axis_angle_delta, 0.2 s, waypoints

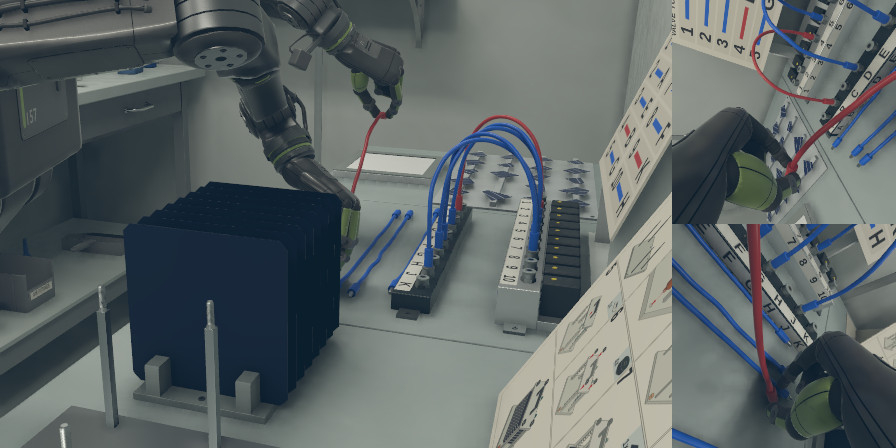R 469 -13 34, -10 -30 -95, 95 -32 0, 8, tips 15 30 124, 15 63 126, 6 43 74, -10 40 66, -22 39 59. L 557 270 194, 17 53 -83, -95 31 0, 0, tips 16 -36 124, 16 -58 124, 6 -45 62, -10 -43 56, -22 -42 51. Base. Camera 475 -964 391, 1 95 -31, 100 0 2

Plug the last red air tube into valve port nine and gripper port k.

right position: -0.1 -0.1 -1.1; rotation: -0.45 -0.69 -0.56 0.2; gripper: 0.8; thumb: 0.0 0.0 -0.1; index: 0.0 0.0 0.0; middle: 0.0 0.0 0.0; ring: 0.0 0.1 -0.1; little: 0.0 0.0 -0.1
left position: 0.0 0.0 0.0; thumb: -0.1 -0.9 -0.3; index: 0.0 0.7 -0.3; ring: 0.0 0.0 0.0; little: 0.1 0.0 0.1
base: 0.0 0.0 0.0
